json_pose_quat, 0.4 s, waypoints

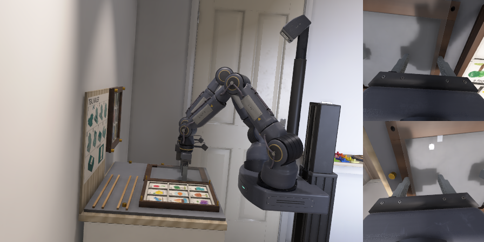R 437 -270 876, 0 4 -100, -1 100 4, 73. L 434 -77 875, 0 -3 -100, -1 100 -3, 73. Base. Camera 521 1636 1332, -3 -99 -11, -100 2 8
{"right": {"position": [0.437, -0.270, 0.876], "rotation": [0.001, 0.003, -1.000, -0.022], "gripper": 0.073}, "left": {"position": [0.434, -0.077, 0.875], "rotation": [0.000, -0.006, 1.000, -0.017], "gripper": 0.073}, "base": [0.000, 0.000, 0.000]}

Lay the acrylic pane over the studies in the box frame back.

{"right": {"position": [0.437, -0.262, 0.901], "rotation": [0.001, 0.005, -1.000, -0.030], "gripper": 0.072}, "left": {"position": [0.434, -0.080, 0.900], "rotation": [0.002, -0.005, 1.000, -0.029], "gripper": 0.072}}
